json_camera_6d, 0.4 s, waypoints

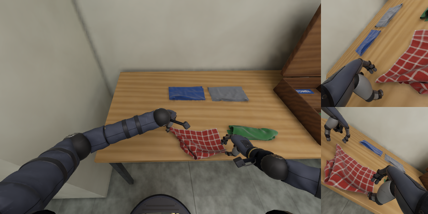R 313 195 628, -15 50 85, -4 -86 50, 30, tips 15 24 125, 24 69 125, 6 69 125, -10 40 66, -22 39 59. L 53 101 723, -1 66 75, -37 70 -62, 58, tips 15 -11 124, 24 -83 126, 7 -84 125, -10 -40 66, -22 -39 59. Base. Head 0 50. Camera 681, 0 -64 -77
{"right": {"position": [0.313, 0.195, 0.628], "rotation": [-0.989, -0.040, -0.145, -0.039, -0.863, 0.503], "gripper": 0.030, "thumb": [0.015, 0.024, 0.125], "index": [0.024, 0.069, 0.125], "middle": [0.006, 0.069, 0.125], "ring": [-0.010, 0.040, 0.066], "little": [-0.022, 0.039, 0.059]}, "left": {"position": [0.053, 0.101, 0.723], "rotation": [0.928, 0.286, -0.238, -0.372, 0.695, -0.615], "gripper": 0.058, "thumb": [0.015, -0.011, 0.124], "index": [0.024, -0.083, 0.126], "middle": [0.007, -0.084, 0.125], "ring": [-0.010, -0.040, 0.066], "little": [-0.022, -0.039, 0.059]}, "base": [0.000, 0.000, 0.000], "head": [0.000, 0.872]}

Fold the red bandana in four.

{"right": {"position": [0.308, 0.150, 0.671], "rotation": [-0.997, 0.004, -0.074, -0.048, -0.799, 0.600], "gripper": 0.030, "thumb": [0.015, 0.024, 0.125], "index": [0.024, 0.069, 0.125], "middle": [0.006, 0.069, 0.125], "ring": [-0.010, 0.040, 0.066], "little": [-0.021, 0.039, 0.059]}, "left": {"position": [0.061, 0.104, 0.728], "rotation": [0.886, 0.354, -0.299, -0.463, 0.681, -0.567], "gripper": 0.058, "thumb": [0.015, -0.010, 0.125], "index": [0.024, -0.083, 0.126], "middle": [0.006, -0.084, 0.126], "ring": [-0.010, -0.040, 0.066], "little": [-0.021, -0.039, 0.059]}, "base": [0.000, 0.000, 0.000], "head": [0.000, 0.875]}
